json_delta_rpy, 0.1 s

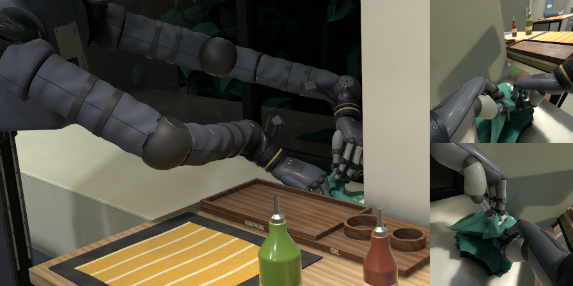R 602 88 83, 25 23 -94, 89 -44 13, 0, tips 14 49 121, 22 57 126, 4 52 124, -13 49 122, -27 51 109. L 641 119 144, -34 -34 -88, -52 84 -12, 0, tips 17 -46 123, 21 -59 127, 4 -54 125, -12 -50 122, -28 -51 110. Base. Camera 646 -1367 652, -17 95 -27, 98 16 -7

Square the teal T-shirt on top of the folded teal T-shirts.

{"right": {"position": {"x": -0.1, "y": 0.4, "z": 0.1}, "thumb": {"thumb_x": -1.0, "thumb_y": -10.0, "thumb_z": 5.5}, "index": {"index_x": 0.7, "index_y": 6.8, "index_z": 3.0}, "middle": {"middle_x": -0.5, "middle_y": 5.2, "middle_z": 1.9}, "ring": {"ring_x": 0.0, "ring_y": 4.5, "ring_z": 0.0}, "little": {"little_x": -0.5, "little_y": 3.0, "little_z": 0.5}}}
